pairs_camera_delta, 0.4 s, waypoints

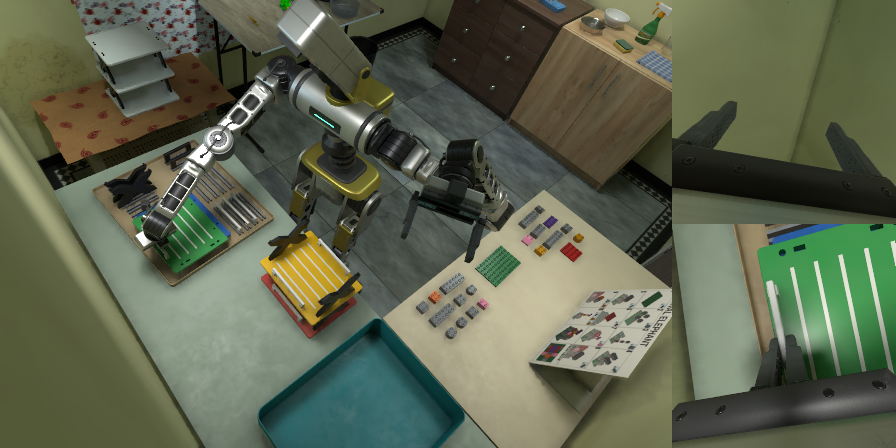R -579 53 1355, -41 25 88, 71 -52 48, 7. L 183 34 763, -36 83 -43, 93 35 -10, 110. Base. Camera 1268, 12 -57 -81

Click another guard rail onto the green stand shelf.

R: position x=+1 y=-2 z=-3 grip=+17 | L: position x=+0 y=+0 z=+0 | base forward=+0 left=+0 turn_left=+0.0
